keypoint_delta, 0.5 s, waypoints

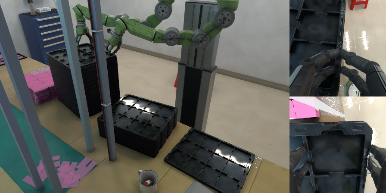R -459 520 1579, 0 100 0, 73 0 69, 115, tips 18 -66 148, 18 65 147, -18 65 147, -18 -66 147. L -242 512 1429, -42 82 38, 67 0 74, 0, tips 18 8 146, 18 -5 146, -18 -13 146, -18 12 146. Camera 909, 0 53 85, 100 1 0

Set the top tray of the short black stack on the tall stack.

R504505500511500509490500488t500534502i500445498m500445498r500555498 L504504499500499500500499500t500497499i500504498m500506498r500495498
